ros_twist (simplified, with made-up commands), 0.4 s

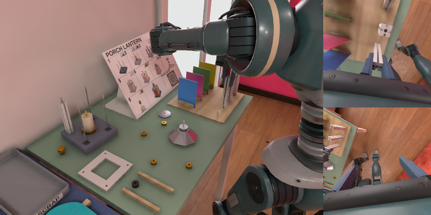R 357 -215 383, 0 0 -100, 0 -100 0, 110. L 408 88 127, 0 0 -100, -66 -75 0, 20. Base. Camera -458 493 614, 82 -12 -55, -15 -99 0

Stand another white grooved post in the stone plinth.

right_twist: {linear: {x: 0.000, y: 0.000, z: 0.000}, angular: {x: 0.00, y: 0.00, z: 0.00}}
right_gripper: {position: 0.110}
left_twist: {linear: {x: -0.003, y: 0.003, z: 0.063}, angular: {x: 0.00, y: 0.00, z: 0.00}}
left_gripper: {position: 0.009}
cmd_vel: {linear: {x: 0.000, y: 0.000}, angular: {z: 0.000}}
